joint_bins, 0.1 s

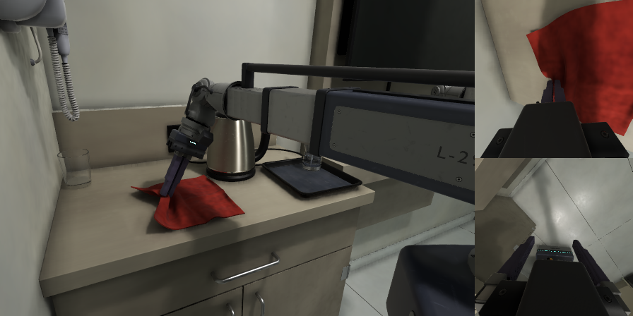R joints -18 161 209 0 -90 18, 784 65 14, 0 0 -100, 0 -100 0, 80. L joints 57 85 87 -27 -86 -6, 276 722 39, -34 29 -89, 69 -57 -45, 3. Torso joints 683. Camera -216 395 328, 90 29 -34, 32 -95 3

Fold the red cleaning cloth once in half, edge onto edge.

128 128 128 128 128 128 255 121 127 127 122 125 134 0 128
